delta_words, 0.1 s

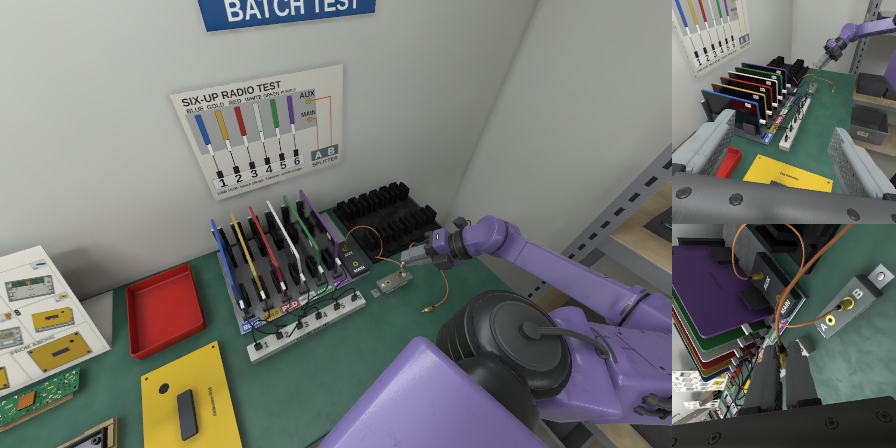R 188 578 418, -70 68 23, 67 73 -14, 11. L -384 348 21, 62 29 73, 72 18 -67, 94. Base. Head -42 47. Camera 1534, 0 73 68, 100 0 0

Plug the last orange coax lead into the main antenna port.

R left 17 up 12 away 8 tipaway 17 ccw 6 tipleft 1 close 11 L right 0 B500500500
